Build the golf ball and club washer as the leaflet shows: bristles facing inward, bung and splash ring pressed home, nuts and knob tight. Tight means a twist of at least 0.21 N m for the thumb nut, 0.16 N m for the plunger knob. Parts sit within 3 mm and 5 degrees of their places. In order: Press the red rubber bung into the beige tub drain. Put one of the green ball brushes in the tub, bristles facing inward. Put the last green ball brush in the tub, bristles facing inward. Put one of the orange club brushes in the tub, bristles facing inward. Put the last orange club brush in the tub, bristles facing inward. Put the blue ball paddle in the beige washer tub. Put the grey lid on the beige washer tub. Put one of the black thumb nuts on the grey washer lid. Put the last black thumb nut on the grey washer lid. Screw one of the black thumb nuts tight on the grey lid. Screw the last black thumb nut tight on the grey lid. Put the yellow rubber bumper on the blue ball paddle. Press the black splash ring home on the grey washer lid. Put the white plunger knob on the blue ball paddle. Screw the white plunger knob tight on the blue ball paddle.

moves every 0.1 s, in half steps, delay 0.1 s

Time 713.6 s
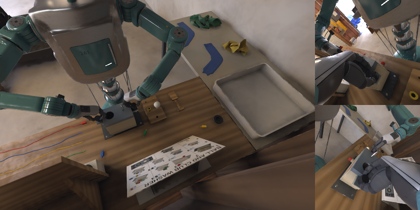C559 R421672334499600500599501516022t514528624i524565625m506564625e328610334 L467672354500600500598500482023t516472624i524434625m506435625e521613408

R502502504500582500500t505518495m500495498e481552519 L500500500500584500500
R502502504500592500500e494580523 L500500500499592498500
R502502504499604498500 L500500500499602498500
R504502503499612498500 L500500500499610498500
R504502503498610501500 L501502502499608498500e435484448
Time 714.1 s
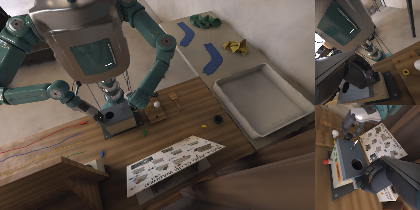C559 R421672334500600501576500435022t513528624i524565625m505565625e329625338 L467672354499600500550500413023t516472624i524434625m506435625e505612392

R504500503498576501500 L501500502499576498500
R505500502498534501500t507517495 L503500501501534497500
R505500502498508501500
hold
hold
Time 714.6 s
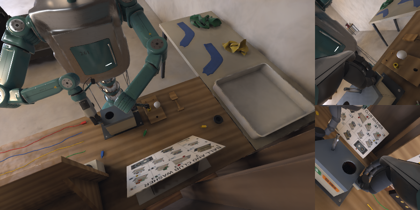C559 R421672334501600500550500413022t514528624i524565625m505565625e337630338 L467672354500600501518500402023t516472624i523434625m506435625e500610388

R503500501500500500500
Lt499484495
R503500501
hold
Rt505512497i498494499m500496499 Lt500489497i499505499m500505498
R505500502t501503500i500498500m500499500 L500500500t501497500i500501500m500502500
